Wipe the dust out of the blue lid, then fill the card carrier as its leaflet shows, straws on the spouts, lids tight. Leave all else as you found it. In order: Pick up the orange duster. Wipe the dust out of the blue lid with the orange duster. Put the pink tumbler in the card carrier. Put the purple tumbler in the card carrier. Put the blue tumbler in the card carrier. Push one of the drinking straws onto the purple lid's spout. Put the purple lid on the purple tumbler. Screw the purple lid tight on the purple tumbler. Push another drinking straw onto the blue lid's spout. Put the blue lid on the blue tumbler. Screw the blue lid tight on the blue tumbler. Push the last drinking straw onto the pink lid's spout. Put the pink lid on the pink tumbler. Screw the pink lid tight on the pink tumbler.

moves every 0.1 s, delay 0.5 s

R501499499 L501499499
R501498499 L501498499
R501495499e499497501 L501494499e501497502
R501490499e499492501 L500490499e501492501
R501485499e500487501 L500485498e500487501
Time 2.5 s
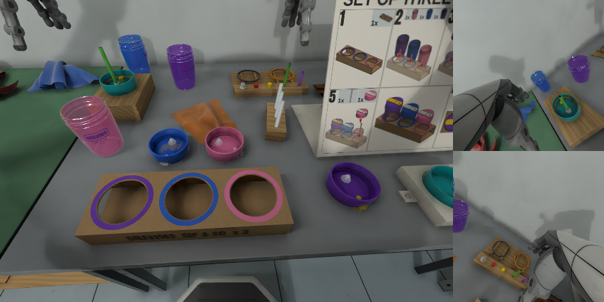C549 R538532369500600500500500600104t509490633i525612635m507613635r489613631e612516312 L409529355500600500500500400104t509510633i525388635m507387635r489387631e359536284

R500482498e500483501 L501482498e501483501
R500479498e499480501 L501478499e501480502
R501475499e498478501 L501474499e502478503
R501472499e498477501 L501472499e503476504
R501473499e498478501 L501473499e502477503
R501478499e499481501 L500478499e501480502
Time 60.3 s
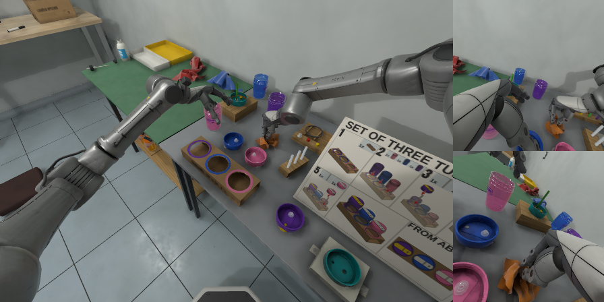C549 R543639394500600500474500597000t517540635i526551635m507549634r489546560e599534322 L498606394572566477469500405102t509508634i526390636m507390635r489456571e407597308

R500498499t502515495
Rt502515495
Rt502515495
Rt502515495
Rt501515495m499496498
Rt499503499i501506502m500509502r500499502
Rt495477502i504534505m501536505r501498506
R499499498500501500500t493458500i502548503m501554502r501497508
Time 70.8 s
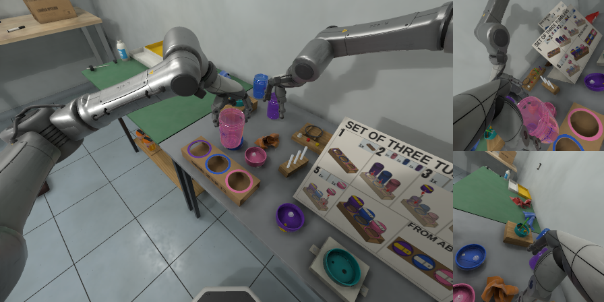C549 R543602394500600500474500597096t509495634i525606637m507607636r490543571e606514314 L505589356500600501406500466069t512492634i526407635m507408636r489454560e403569320

L501535495t500481499
L500528498t500481499
L499517498t500481499
Lt500481499
Lt500481499
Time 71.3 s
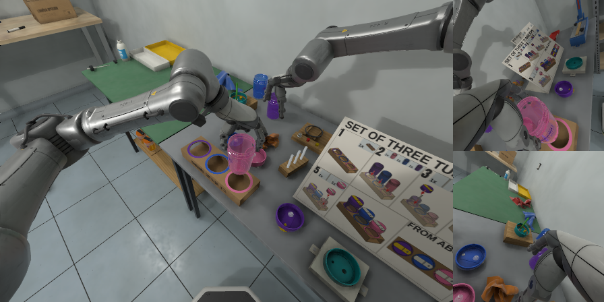C549 R543602394500600500474500597096t509495634i525606637m507607636r490543571e606515314 L511599337500600500400500490069t512492634i526407635m507408636r489454560e404576319

L500499499t500481499
Lt500481499
Lt500481499
L499500499t500481499
L500504499t500481499
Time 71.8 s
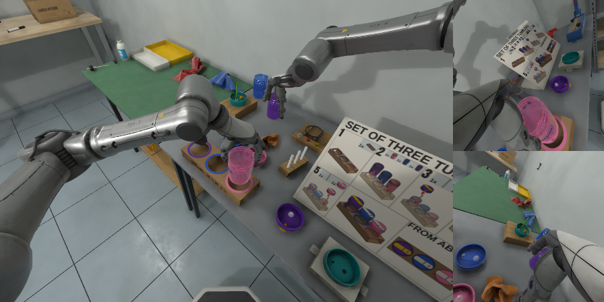C549 R543602394500600500474500597096t509495634i525606637m507607636r489543571e606514314 L511607336501600500400501491069t512492634i526407635m507408636r489454560e404581316

L500509499t500481499
L500515499t500481499
L499521499t500481499
L499524499t500481499
L500523499t500481499
L500519499500500501500t500481499
L500515499t500481499
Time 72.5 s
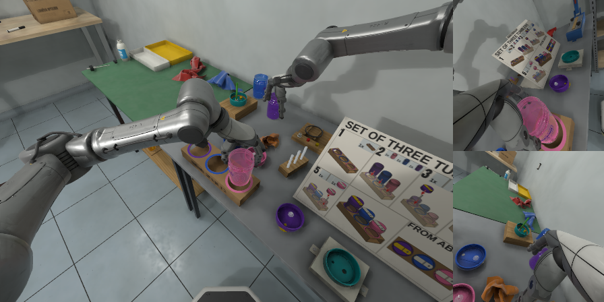C549 R543602394500600500474500597096t509495634i525606637m507607636r489543571e606514314 L511611337500600500400500491069t512492634i526407635m507408636r489454560e404584315

L500509499t500481499
L500505499t500481499
Lt500481499
Lt500481499
Lt500481499
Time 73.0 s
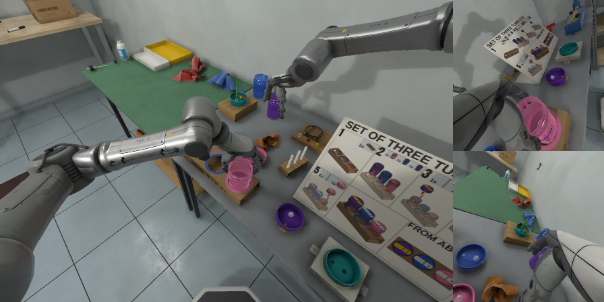C549 R543602394500600500474500597096t509495634i525606637m507607636r489543571e606514314 L511622337499600499400499491069t512492634i526407635m507408636r489454560e404590312

Lt500481499
Lt500481499
Lt500481499
Lt500481499
L499500499t500481499
Lt499481499
Lt499481499
Lt499481499
Lt499481499
Lt500490500i499506500m500504500
L500500499500501500500t500500499i500501500m500501500
Lt500501500i500499500m500499500
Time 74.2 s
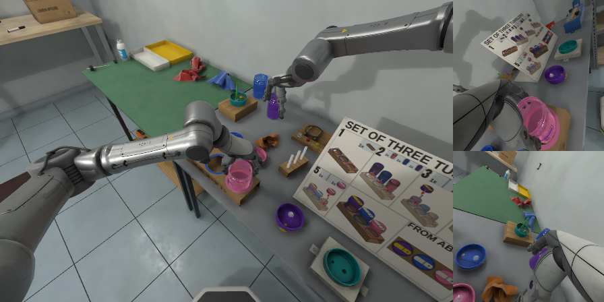C549 R543602394500600500474500597096t509495634i525606637m507607636r489543571e606515314 L511624337500600500400500491069t512492634i526406635m507408636r489454560e404591312

Li500499500
Lt500500501i500499500m500499500
Li500498500m500498500
Lt499504500i500495500m500495500
Lt499507500i500492500m500491500r500502505
Lt499509499i500490500m500489500r500503507
Lt499507500m500491500r501503507
L499496498r500501506
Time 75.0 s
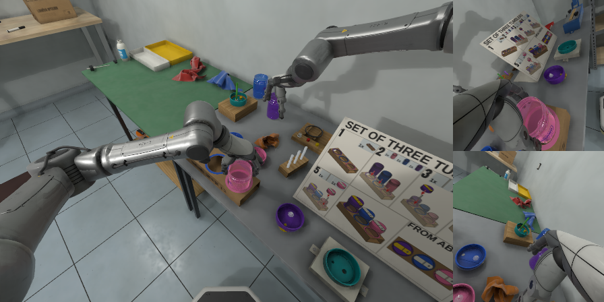C549 R543602394500600500474500597096t509495634i525606637m507607636r489543571e606515314 L511624337500600500400500492073t511495634i526405635m507407636r489454560e404590312

L499491498r500500504
L499482499r500499503
L500473499
L500465499r500500501
L500459499500499500500
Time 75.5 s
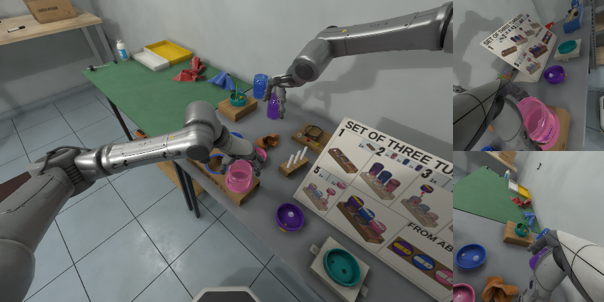C549 R543602394500600500474500597096t509495634i525606637m507607636r489543571e606514314 L511623337500600500400500492096t509505634i526393635m507394636r489457568e404590312

L500460499
L499469499
L499480499
hold
hold
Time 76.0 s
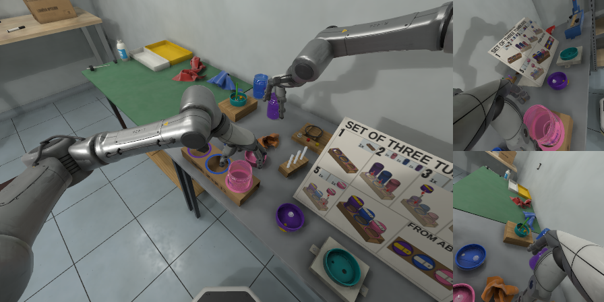C549 R543602394500600500474500597096t509495634i525606637m507607636r489543571e606514314 L511609337500600500400500491096t509505634i526393635m507393636r489457571e404582316

hold
B501502500
B503506498
B506513496
B509521494
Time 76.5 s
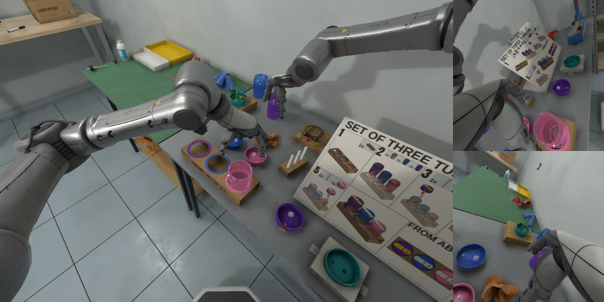C549 R543602394500600500474500597096t509495634i525606637m507607636r490543571e606514314 L511600337500600500400500491096t509505634i526393635m507393636r489457571e405576318

B513528492
B516534490
B519541489
B521546487
B524551485
B526556484
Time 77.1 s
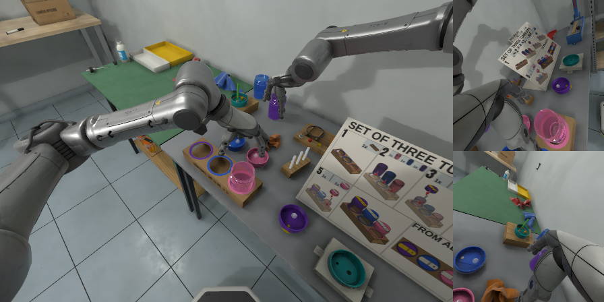C549 R542602395499600500474500597096t509495634i525606637m507607636r489543571e603515315 L511600337500600500400499491096t509505634i526393635m507393636r489457571e402576320

L499499499 B528560483
B529562483
B530565482
B531567481
B531567481
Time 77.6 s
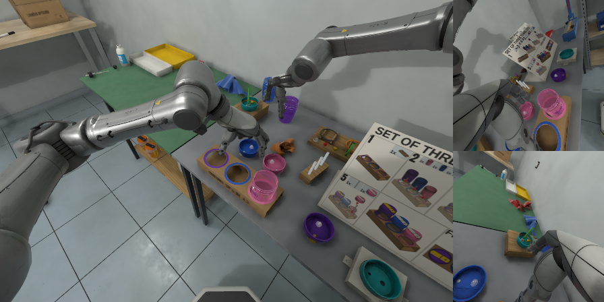C549 R543602395500600500474500597096t509495634i525606637m507607636r489543571e605515315 L511600337500600500400500491096t509505634i526393635m507393636r489457571e404576319

B531566481
B531565482
B530564482
B529562483
B527558483
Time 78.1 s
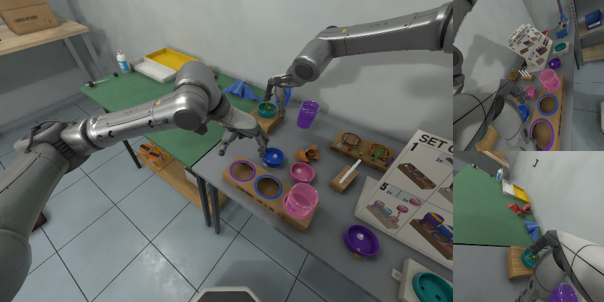C549 R543602394500600500474500597096t509495634i525606637m507607636r489543571e606515314 L511600337500600500400500491096t509505634i526393635m507393636r489457571e405576319

B525554485
B523550486
B521544488
B518538489
B515532491
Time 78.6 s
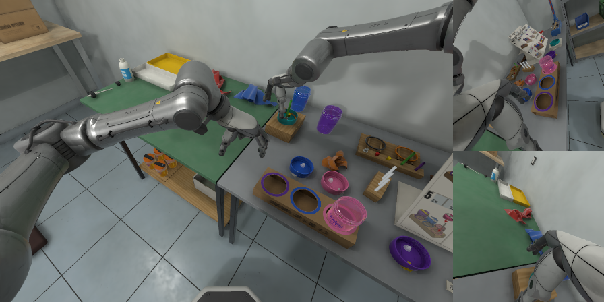C549 R543602394500600500474500597096t509495634i525606637m507607636r490543571e604514315 L511600337500600500400500491096t509505634i526393635m507393636r489457571e403576320

B511525493
B508518495
B505511497
hold
hold
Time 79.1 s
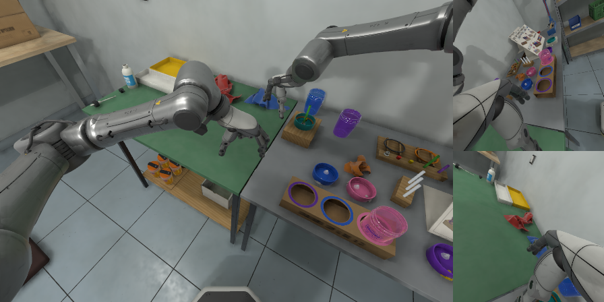C549 R543602394500600499474501597096t509495634i525606637m507607636r490543571e605514314 L511600336500600500400500491096t509505634i526393635m507393636r489457571e404576319

hold
hold
hold
R507499500500502500500
R519498501500505500500
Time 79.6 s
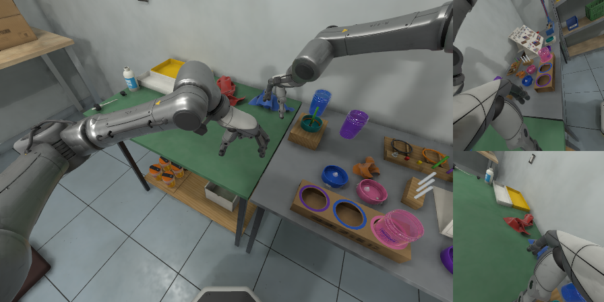C549 R543602394500600500474500597096t509495634i525606637m507607636r489543571e607514314 L511600336500600500400500491096t509505634i526393635m507393636r489457571e405576318

R535498502500509500500
R546498503500511500500
R552498504500513500500
R553498505500513499500e515501489
R552498505500513499500e513501490
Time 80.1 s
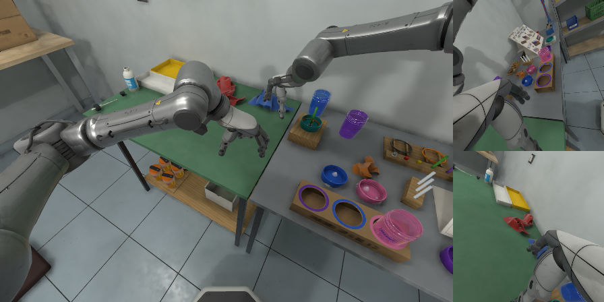C549 R546602395500600499476500597096t509495634i525606637m507607636r489543571e608514313 L511600337500600500400500491096t509505634i526393635m507393636r489457571e405576318

R552497505501514500500e512502491
R552497505500514500500
R553497505500513499500
R552498505500513499500
R552497505501513499500
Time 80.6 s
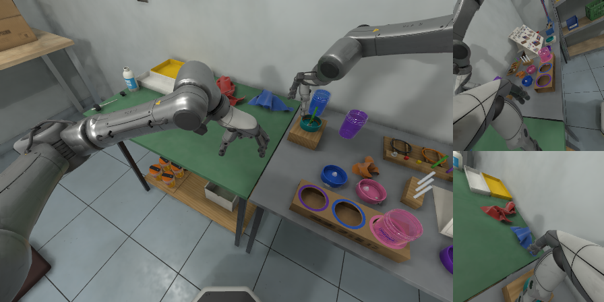C549 R568602397500600499495501600096t509495634i525606637m507607636r490543571e616514307 L511600337500600500400500491096t509505634i526393635m507393636r489457571e404576319

R552497505501513499500
R553497504500514499500
R552497504500514499500
R550498505500513499500e500509503
R544504504501511499500e498510506
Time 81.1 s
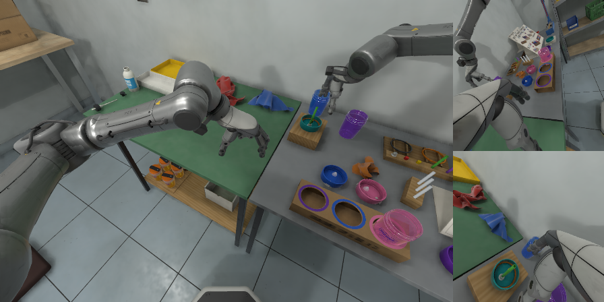C549 R596601400499600499519501598096t509495634i525606637m507607636r490543571e623516301 L511600337500600500400500491096t509505634i526393635m507393636r489457571e404576319

R535511503501509499500
R521516501501506499500
R508515501
R501509499
hold
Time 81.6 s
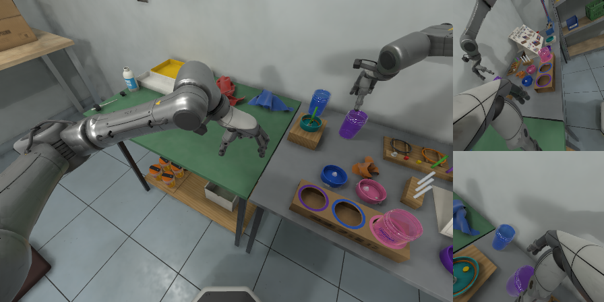C549 R626600404500600499544501590096t509495634i525606637m507607636r490543571e626521299 L511600337500600500400500491096t509505634i526393635m507393636r489457571e404576319

R498499498500500500500
hold
hold
hold
hold
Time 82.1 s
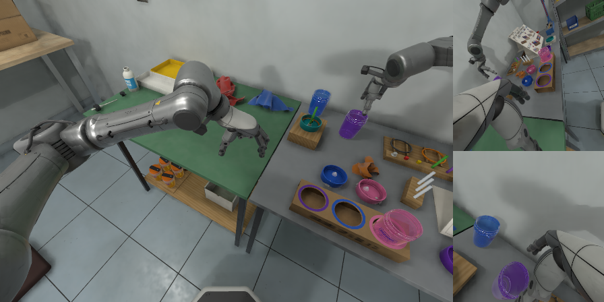C549 R634607405500600500550500586096t509495634i525606637m507607636r490543571e626525300 L511600337500600500400500491096t509505634i526393635m507393636r489457571e404576318

R498498499
R497497499
hold
hold
R499499498
hold
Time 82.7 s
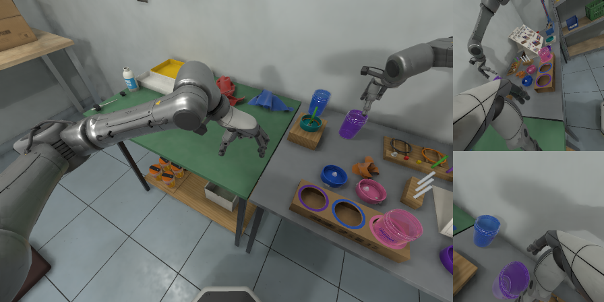C549 R634607405500600500550500586096t509495634i525606637m507607636r490543571e626525301 L511600337500600500400500491096t509505634i526393635m507393636r489457571e404576318

R499501498
R499506498
R499514498
R499521498
R499526498
R500527498
R500523498
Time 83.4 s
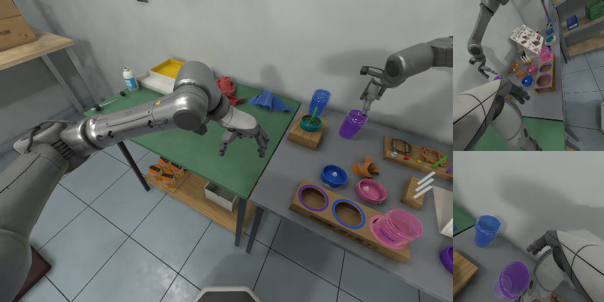C549 R634608405500600500550500586096t509495634i525606637m507607636r489543571e626525301 L511600337500600500400500491096t509505634i526393635m507393636r489457571e404576318

R499517498
R499510498
hold
R499499498
hold
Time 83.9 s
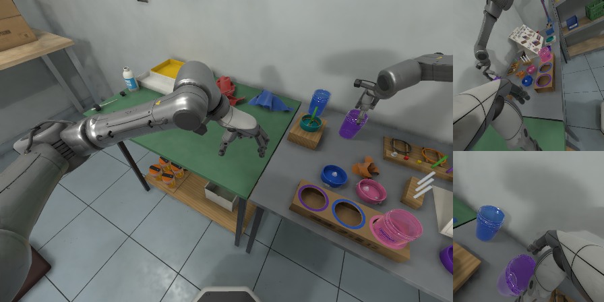C549 R635621404500600500550501586096t509495634i525606637m507607636r490543571e625533303 L511600337500600500400500491096t509505634i526393635m507393636r489457571e404576318

hold
Rt500503500i500503499m500497500
Rt501506500i500499499m500494500
Rt501509500i500496499m500491500
Rt502510500i501496499m500489500
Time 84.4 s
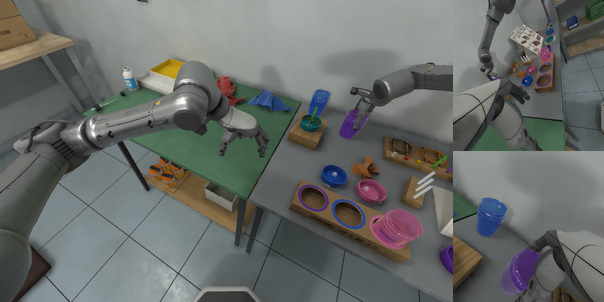C549 R635625404500600500550500586096t509495634i525606637m507607636r490543571e625534304 L511600337500600500400500491096t509505634i526393635m507393636r489457571e404576318

Rt502510500i501497498m500489500
Rt502509500i500496499m500495500
Rt500499500i500493500m500500499
Ri500491500
Rt500503500i500501500m500498500
Rt501512500i500501500m500495500r500501498
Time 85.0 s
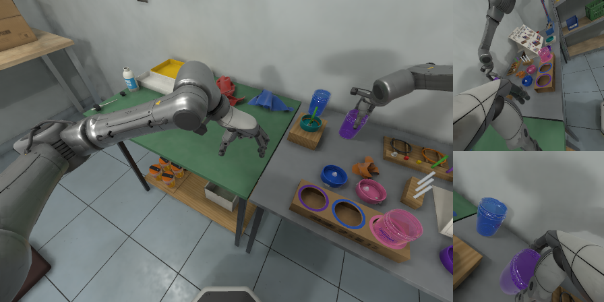C549 R635625404500600500550500586077t511505634i526601636m507596636r490543571e625534304 L511600337500600500400500491096t509505634i526393635m507393636r489457571e404576318

Rt501520499i499498500m500492499r500500497
Rt501518499i499494500m500491499r500500497
Rt501517499i499492500m500488499r500500497
Rt501517499r500500497
Rt501517499r500500497
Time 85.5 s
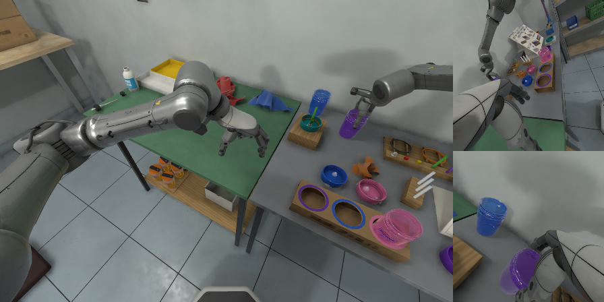C549 R635625404500600500550500586073t511507634i526596636m507595635r490543571e625534304 L511600337500600500400500491096t509505634i526393635m507393636r489457571e404576318

Rt501517498r500500497
Rt501518498r500501497
R499495499t501518498r500501497
R499489499t500517498
R498480498t500517499r500501498
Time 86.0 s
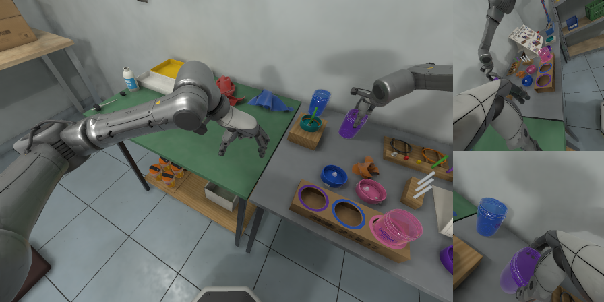C549 R635625404500600500550500586069t512510634i525596636m507595635r489544567e625534304 L511600337500600500400500491096t509505634i526393635m507393636r489457571e404576318

R498471498t500517499i500493500
R498461498t500518499r499501499
R499453499t500518499r499502499
R498450498500501500500t500518498
R497449497t500518498e498476494
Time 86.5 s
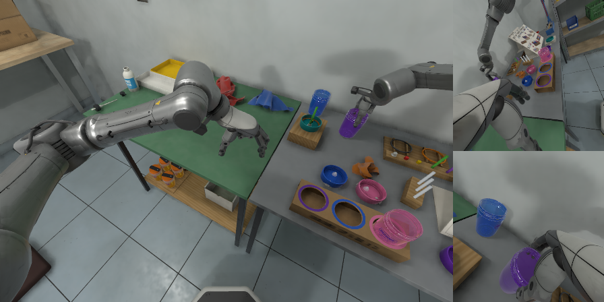C549 R635622404500600500550500586069t512510634i525595636m507595635r489544562e625532303 L511600337500600500400500491096t509505634i526393635m507393636r489457571e404576318

R491456490500503500500t500518498e498474492
R484468479500507500500t500518499
R476482468499511500500t500518499
R470491461499513500500t500518499m500489498
R466497457499515500500t500518499
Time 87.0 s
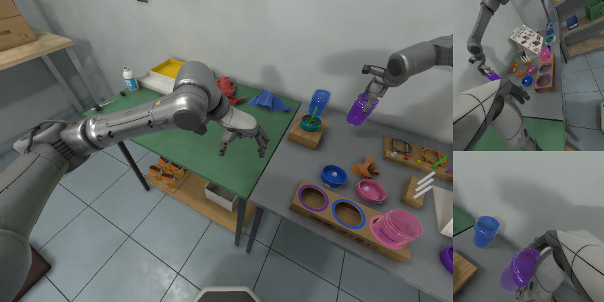C549 R634601404500600501551500586069t512509634i526595636m507594635r489547560e627520298 L511600337500600500400500491096t509505634i526393635m507393636r489457571e404576318

R465500456499516500500t500518498
R465500456498516499500t500518498
R465499456498515500500t500518499
R465500456498515500500t500518499e491487502
R466500456498516500500t500518499e489487505
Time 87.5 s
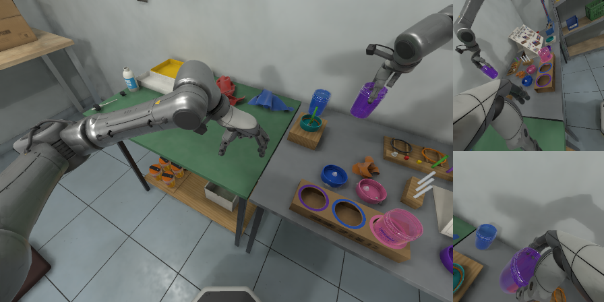C549 R624589390500600501565499576069t512509634i526595636m507594635r488547560e628506290 L511600337500600500400500491096t509505634i526393635m507393636r489457571e404576319

R465500456498516500500t500518499
R465500456498516500500t500518499
R465500456499515500500t500518499
R465500456499515500500t500519499
R465500456498516500500t500519499e480492516
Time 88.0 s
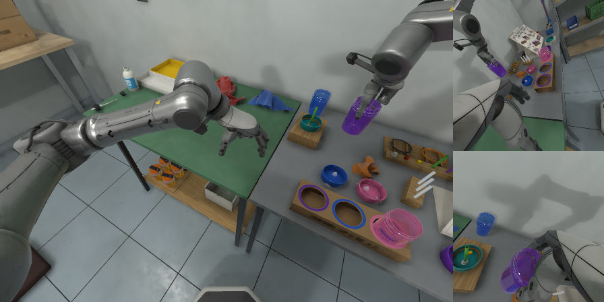C549 R608589370500600501582499558069t512509634i526595636m507594635r488547560e627500287 L511600337500600500400500491096t509505634i526393635m507393636r489457571e404576319

R464500456498516500500t500518498e477492518
R465500456498515500500t500518498e477494519
R465500456499515500500t500518498e477496519
R469505460499514500500t500518499e477500521
R475513468498511500500t500518499e478506522
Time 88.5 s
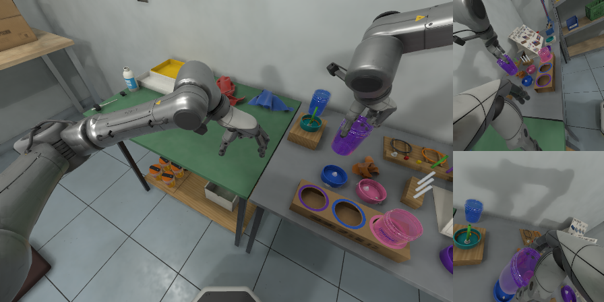C549 R591589348500600502594499533069t512509634i526595636m507594635r488547560e622495290 L511600337500600500400500491096t509505634i526393635m507393636r489457571e405576319

R483524479498507501500t500518499e482513524
R492535490499504501500t500518499e485522525
R498535497t500518499e490522521
R500527498t500518499
R499515498t500519499
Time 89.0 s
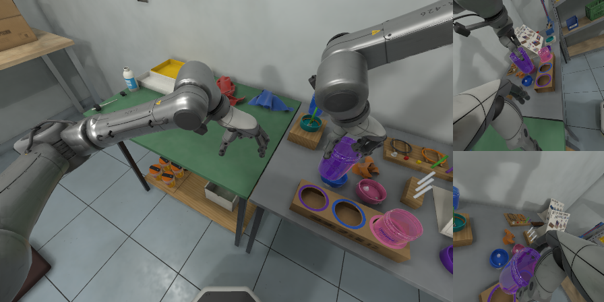C549 R572591324501600501600499504069t512509634i526595636m507594635r488547560e609492300 L511600337500600500400500491096t509505634i526393635m507393636r489457571e405576319

R499506498t500519498
Rt500518498
Rt500518498
Rt500518499
Rt500518499
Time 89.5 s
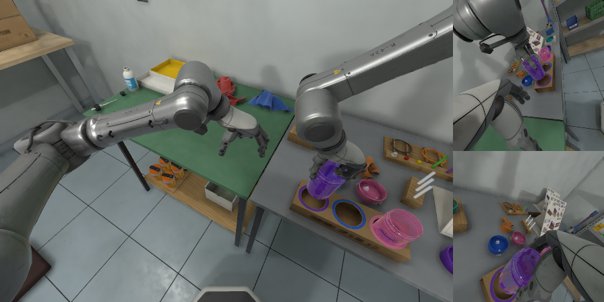C549 R569606321500600500600500499069t512509634i526595636m507594635r488547560e604500309 L511600337500600500400500491096t509505634i526393635m507393636r489457571e405576318

Rt500518499
R500499499t500518499
Rt500518499
Rt500518499
Rt500518498
Rt500518498
R500500499t500518498
R500504499t500518499
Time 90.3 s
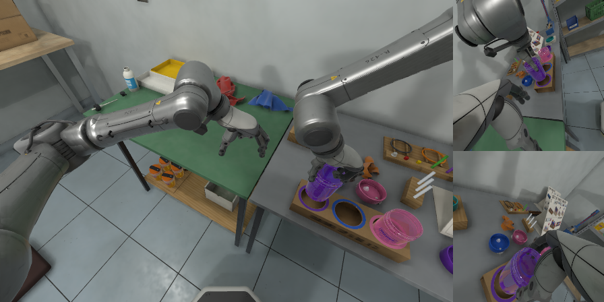C549 R569607321500600500600500499069t512509634i526595636m507594635r488547560e604501309 L511600337500600500400500491096t509505634i526393635m507393636r489457571e405576319

R500508498t500518499
R500515498t500518499
R500521499t500518499
R499524499t500518499
R499523499t500518499
R500518498500499500500t500518499
R500514498t500518498
R499509498t500518498
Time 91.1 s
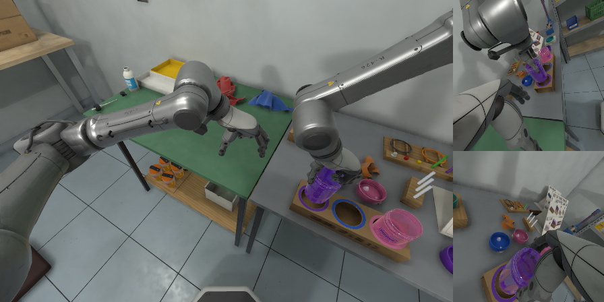C549 R570611321500600500600500499069t512509634i526595636m507594635r488547560e603504311 L511600337500600500400500491096t509505634i526393635m507393636r489457571e405576319

R499504499t500518498e495503503
Rt500518499
Rt500518499
R500499499t500518499
Rt500518499
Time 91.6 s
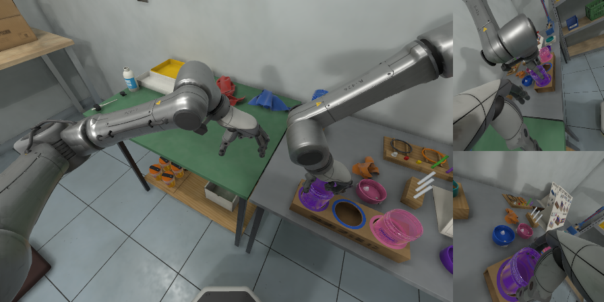C549 R570623320500600500600500500069t512509634i526595636m507594635r488547560e601513317 L511600337500600500400500491096t509505634i526393635m507393636r489457571e405576319

R500500499t500514499i499495500m500492499
R499500499500501500500t500505500i500498500m500497500
R499499499t500499500i500501500m500501500
hold
Ri500501500m500501500
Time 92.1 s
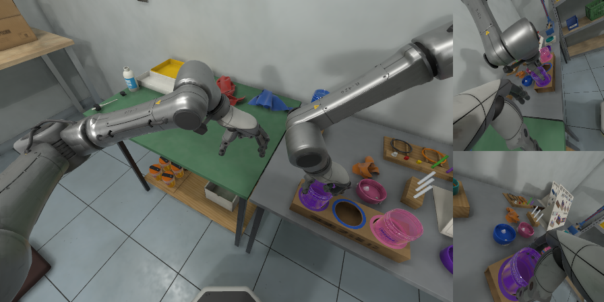C549 R570623321500600500600500500069t512509634i526595636m507594635r488547560e600512317 L511600337500600500400500491096t509505634i526393635m507393636r489457571e405576319

Rt500499500i500501500m500501500
Rt500497500i500503500m500503500
Rt499492500i500507500m500506500r500499503
Rt498490500i500510500m500509500r501497507
Rt499491500i499509500m500509500r501497507
